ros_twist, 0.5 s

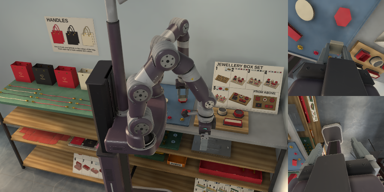R 329 -117 251, 0 0 -100, 0 -100 0, 94. L 224 436 103, 0 1 -100, 99 13 0, 40. Base. Camera 246 -1033 1122, -15 81 -57, 99 15 -6

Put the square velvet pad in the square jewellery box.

right_twist: {linear: {x: 0.001, y: 0.000, z: 0.000}, angular: {x: 0.00, y: 0.00, z: 0.00}}
right_gripper: {position: 0.094}
left_twist: {linear: {x: 0.202, y: -0.054, z: 0.000}, angular: {x: -0.01, y: 0.01, z: -0.37}}
left_gripper: {position: 0.037}
cmd_vel: {linear: {x: 0.000, y: 0.000}, angular: {z: 0.000}}
